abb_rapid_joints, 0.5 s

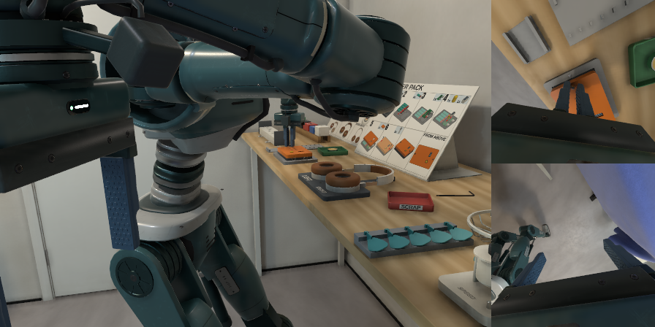R joints 88 18 73 113 85 107 48, 164 -571 1075, 0 0 -100, 0 -100 0, 110. L joints 66 119 -103 75 112 -61 25, 80 726 896, -1 -1 -100, 97 -24 0, 13. Torso joints 421. Base. Camera 340 -756 1200, -28 93 -24, 96 28 -4
T_ROB_R: MoveAbsJ [87.9,18.2,72.7,112.9,84.7,107.3,48.4], vmax, fine, tool0;
T_ROB_R: g_MoveTo 110.0;
T_ROB_L: MoveAbsJ [65.7,118.6,-103.4,75.3,112.5,-60.8,25.2], vmax, fine, tool0;
T_ROB_L: g_MoveTo 12.8;
Set_torso [421.5];
Set_base [0.0,0.0,0.0];

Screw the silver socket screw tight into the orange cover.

T_ROB_L: MoveAbsJ [65.8,118.6,-103.5,75.1,112.6,-60.9,25.2], vmax, fine, tool0;
T_ROB_L: g_MoveTo 9.5;
